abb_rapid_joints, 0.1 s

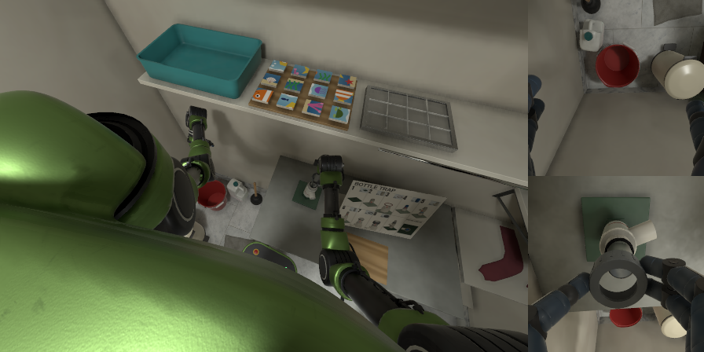R joints -23 12 90 -10 -65 -164, 567 -30 235, -3 -1 -100, -99 -15 3, 42, tips 0 -29 144, 12 29 146, -12 30 146. L joints 41 32 54 -28 -115 -46, 442 593 199, 0 0 -100, -100 0 0, 126, tips 0 75 145, 12 -74 147, -12 -74 147. Torso joints 843. Base. Camera 91 31 1029, 41 20 -89, 45 -89 0
T_ROB_R: MoveAbsJ [-23.2,11.9,90.3,-10.1,-64.8,-164.4], vmax, fine, tool0;
T_ROB_R: g_MoveTo 41.5;
T_ROB_R: Set_thumb [0.0,-29.0,144.4];
T_ROB_R: Set_index [11.5,29.3,146.1];
T_ROB_R: Set_middle [-11.5,29.9,146.3];
T_ROB_L: MoveAbsJ [40.8,31.7,54.1,-27.7,-115.4,-46.2], vmax, fine, tool0;
T_ROB_L: g_MoveTo 126.1;
T_ROB_L: Set_thumb [0.0,75.2,145.4];
T_ROB_L: Set_index [11.5,-74.1,146.5];
T_ROB_L: Set_middle [-11.5,-74.1,146.5];
Set_torso [843.5];
Set_base [0.0,0.0,0.0];

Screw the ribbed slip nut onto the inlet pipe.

T_ROB_R: MoveAbsJ [-23.2,11.7,90.6,-10.1,-64.9,-164.3], vmax, fine, tool0;
T_ROB_R: g_MoveTo 27.0;
T_ROB_R: Set_thumb [0.0,-14.0,140.5];
T_ROB_R: Set_index [11.5,16.9,143.1];
T_ROB_R: Set_middle [-11.5,16.1,143.3];
T_ROB_L: MoveAbsJ [40.8,31.5,54.5,-27.7,-115.6,-46.3], vmax, fine, tool0;
Set_base [-2.7,-0.6,0.0];
